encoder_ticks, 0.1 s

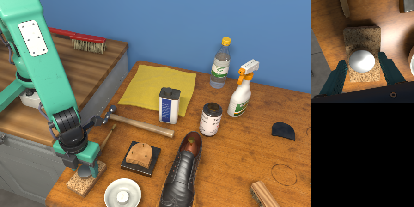R joints 39 31 124 25 -128, 288 -229 848, 0 0 -100, 100 0 0, 56. Camera 604 -533 1498, -23 67 -70, 95 32 0
2486,2404,3462,2328,588,56

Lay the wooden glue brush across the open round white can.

2486,2380,3463,2351,588,56
